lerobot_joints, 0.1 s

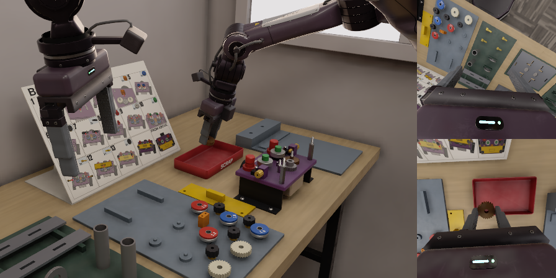R joints 88 25 -116 49 -53 8 -61, 694 -261 100, 27 0 -96, 4 -100 1, 39. L joints 132 43 -136 90 -71 36 152, 524 287 304, -4 -14 -99, -36 92 -11, 110. Torso joints 849. Base. Camera 85 652 541, 51 -77 -38, -82 -57 3
{"right_j1.pos": 88.0, "right_j2.pos": 24.8, "right_j3.pos": -116.2, "right_j4.pos": 49.4, "right_j5.pos": -53.5, "right_j6.pos": 7.7, "right_j7.pos": -61.5, "right_grip.pos": 35, "left_j1.pos": 131.8, "left_j2.pos": 43.3, "left_j3.pos": -136.2, "left_j4.pos": 90.3, "left_j5.pos": -70.9, "left_j6.pos": 36.3, "left_j7.pos": 152.0, "left_grip.pos": 100, "t1.pos": 849.0, "forward.pos": 0.0, "left.pos": 0.0, "turn_left.pos": 0.0}

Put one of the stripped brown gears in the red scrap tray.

{"right_j1.pos": 83.0, "right_j2.pos": 22.5, "right_j3.pos": -115.9, "right_j4.pos": 44.1, "right_j5.pos": -49.0, "right_j6.pos": 6.8, "right_j7.pos": -60.3, "right_grip.pos": 30, "left_j1.pos": 131.9, "left_j2.pos": 43.3, "left_j3.pos": -136.2, "left_j4.pos": 90.3, "left_j5.pos": -71.0, "left_j6.pos": 36.4, "left_j7.pos": 152.0, "left_grip.pos": 100, "t1.pos": 849.1, "forward.pos": 0.0, "left.pos": 0.0, "turn_left.pos": 0.0}
